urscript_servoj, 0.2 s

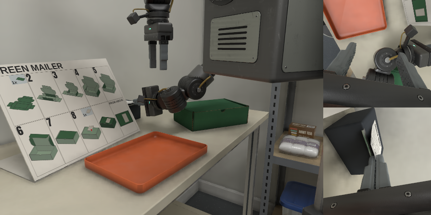R joints 77 -11 -137 69 16 -63 -154, 666 132 89, 92 34 -19, 17 9 98, 0. L joints 118 21 -107 123 -70 18 101, 432 139 251, 0 0 -100, 100 -1 0, 70. Torso joints 804. Base. Camera -294 458 308, 89 -40 -23, -42 -91 -1
servoj([1.3396, -0.1994, -2.3958, 1.2007, 0.2874, -1.1083, -2.6812]) # right
rq_move(255) # right
servoj([2.0525, 0.3646, -1.8738, 2.1441, -1.2246, 0.3087, 1.7564]) # left
rq_move(92) # left
set_torso([0.804])
set_base([0.000, 0.000, 0.0000])

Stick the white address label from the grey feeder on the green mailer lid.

servoj([1.3853, -0.1736, -2.3600, 1.2834, 0.2656, -1.1388, -2.6891]) # right
servoj([2.0528, 0.3647, -1.8740, 2.1415, -1.2251, 0.3100, 1.7538]) # left
set_base([0.000, 0.000, -0.0002])
